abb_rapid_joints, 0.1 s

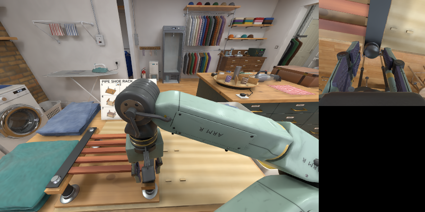R joints 93 106 -42 140 -41 104 -112, 419 -48 169, 1 0 -100, -11 -99 0, 48. Torso joints 618. Base. Camera 241 -28 510, 81 -26 -52, -31 -95 0
MoveAbsJ [92.5,106.4,-41.7,140.5,-41.5,103.8,-112.2], vmax, fine, tool0;
g_MoveTo 48.4;
Set_torso [618.2];
Set_base [0.0,0.0,0.0];

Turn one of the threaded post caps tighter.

MoveAbsJ [92.7,105.8,-42.9,141.7,-42.4,103.0,-112.3], vmax, fine, tool0;
Set_torso [619.2];
Set_base [-0.1,0.0,0.0];
